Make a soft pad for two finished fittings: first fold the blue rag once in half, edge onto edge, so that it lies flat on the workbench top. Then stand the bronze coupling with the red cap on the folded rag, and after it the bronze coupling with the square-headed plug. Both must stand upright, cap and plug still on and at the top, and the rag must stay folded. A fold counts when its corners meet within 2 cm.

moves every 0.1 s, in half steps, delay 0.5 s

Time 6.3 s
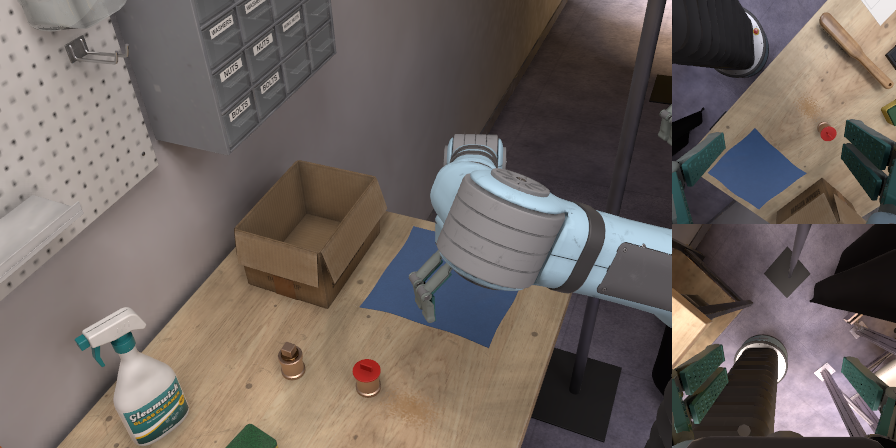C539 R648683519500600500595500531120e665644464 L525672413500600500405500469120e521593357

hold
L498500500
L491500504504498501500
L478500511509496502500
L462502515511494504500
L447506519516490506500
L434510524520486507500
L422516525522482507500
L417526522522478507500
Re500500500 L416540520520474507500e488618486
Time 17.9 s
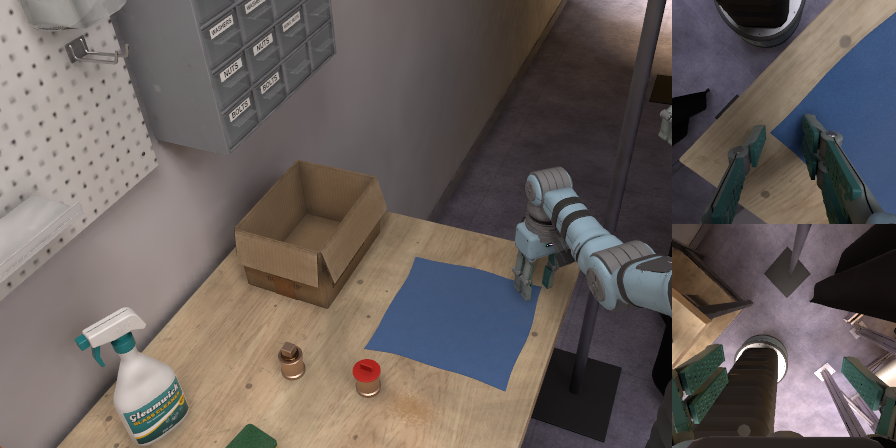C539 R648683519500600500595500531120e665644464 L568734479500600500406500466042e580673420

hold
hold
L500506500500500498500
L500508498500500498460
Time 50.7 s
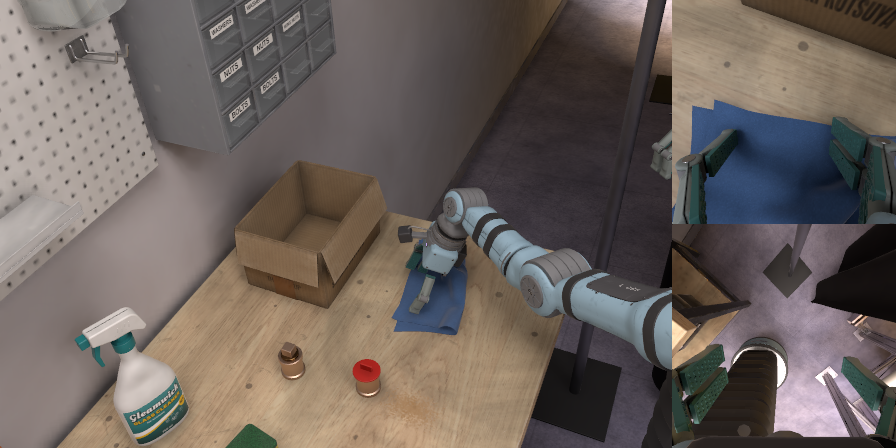C539 R648701519500600500595500531120e665662464 L511736482462592509513496599100e558677422

L557506454498528499500
L557506454498528499500
L558506457498530499500
L558506459497530497500
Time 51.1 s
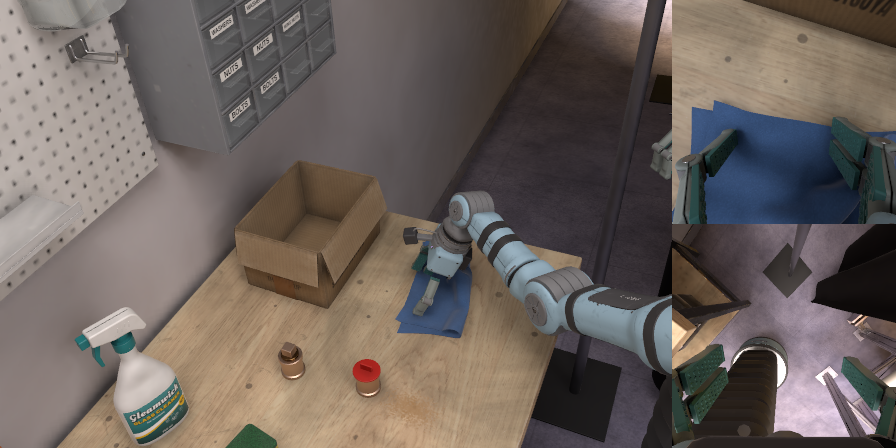C539 R648701519500600500595500531120e666662464 L516736479462592513522495597100e561691414

L551506465497526497500
L542504471498520499500
L527496483498512499500
L510486498497504495500
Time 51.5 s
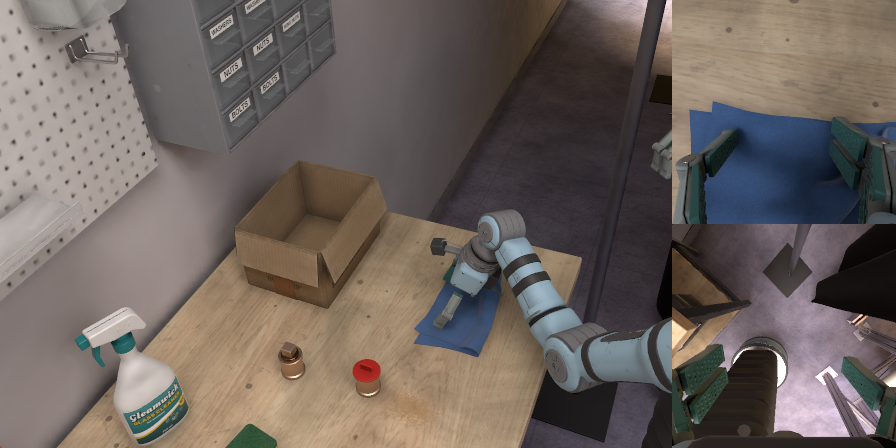C539 R648701519500600500595500531120e665662464 L528735469465591522543495590100e568704401

L510464518488502486500
L519448535478504478500
L532458556473504474500
L541478568473504474500
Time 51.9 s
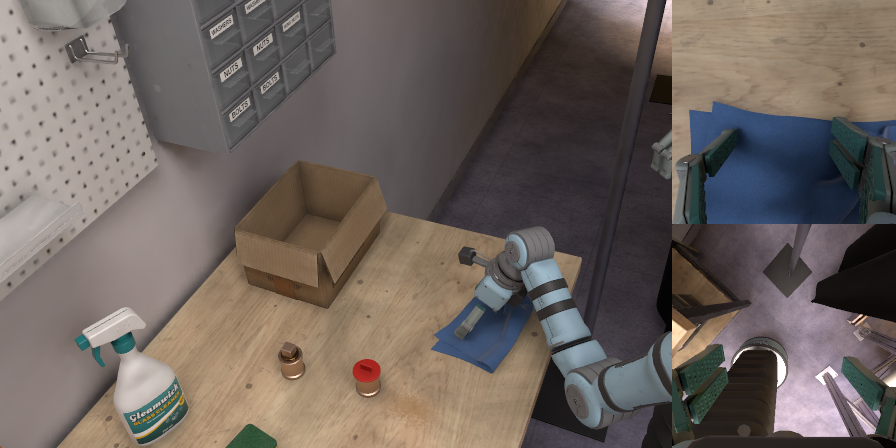C539 R648701519500600500595500531120e665662464 L538735462470591527558495581100e572708395

L540498564477506473500
L532508550480506476500
L519506526490504484500
hold
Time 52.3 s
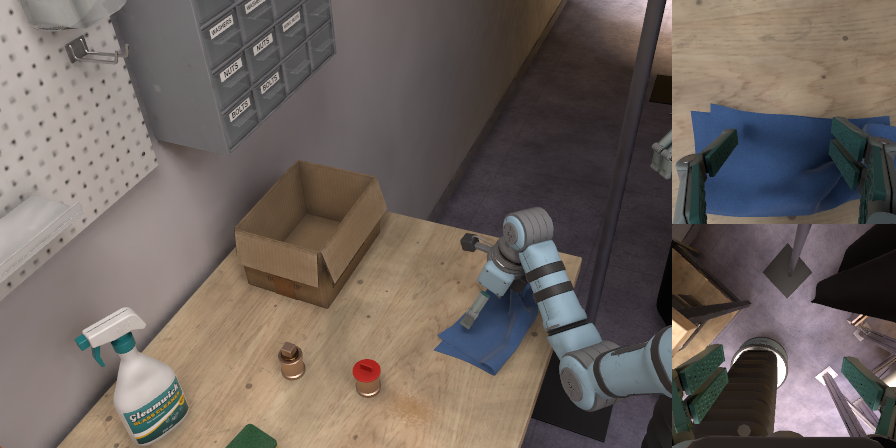C539 R648701519500600500595500531120e665662464 L541728467481596518560498580100e569698409

hold
hold
L496514509502492501500
L492528516502486501500
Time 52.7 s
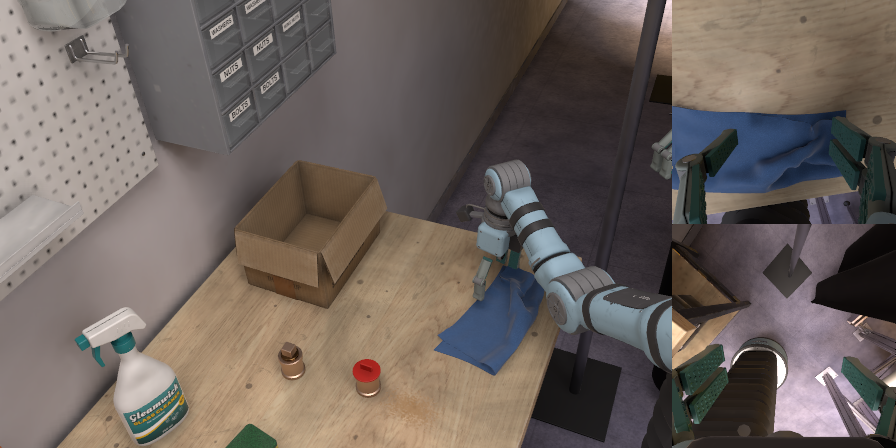C539 R648701519500600500595500531120e665662464 L549728479499600498563502578100e568681424

L495532512502488500500
L497532505502492500500
L500528500
L500520498
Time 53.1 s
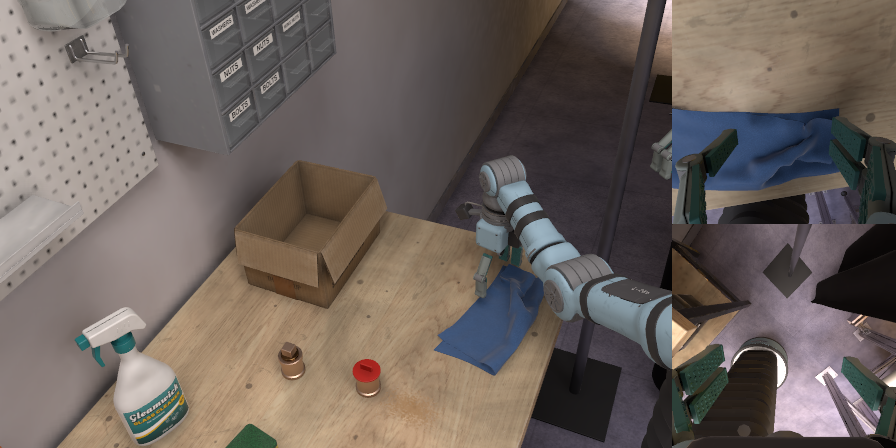C539 R648701519500600500595500531120e665662464 L549728479500600500563500578100e567681424

L500512498
hold
hold
hold
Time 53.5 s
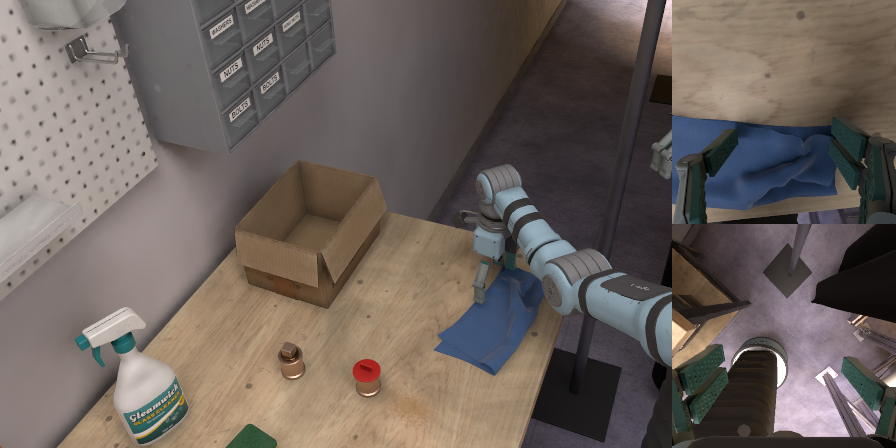C539 R648701519500600500595500531120e665662464 L548735482500600500556500583100e567680424

hold
L504506499
L519506495499502502500
L539506491498504500500
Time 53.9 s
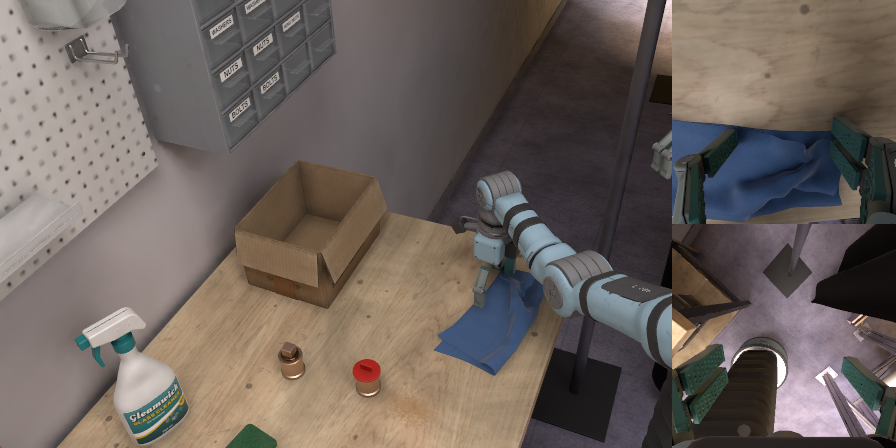C539 R648701519500600500595500531120e665662464 L548737481500600501556499583101e567681424

L555506489500506500500
L565506487500506500500
L566506484498506499500
L564506485498506499500
L554506487498506499500
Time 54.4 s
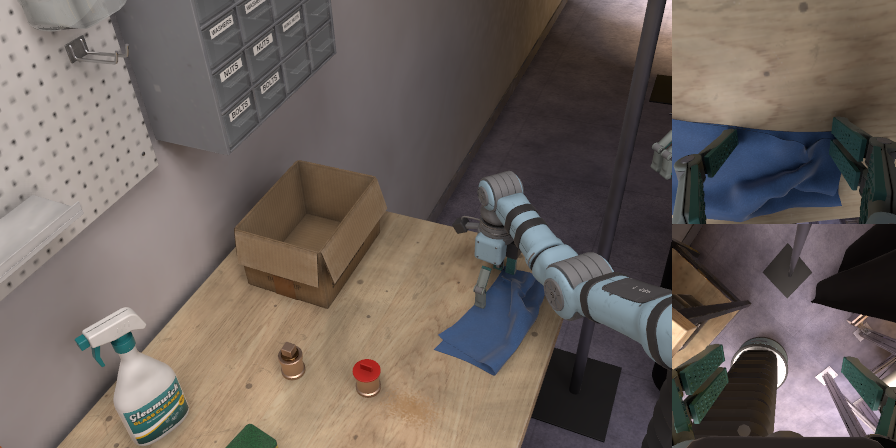C539 R648701519500600500595500531120e665662464 L551737481499600501557500582101e570684423

L543506490
L525506494498502499500
L512506497
hold
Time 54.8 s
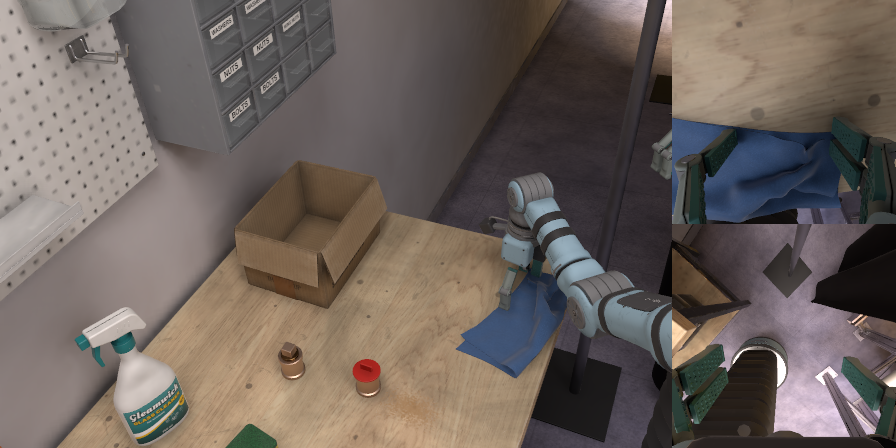C539 R648701519500600500595500531120e665662464 L564737478499600501561500579101e579690420

hold
hold
hold
hold
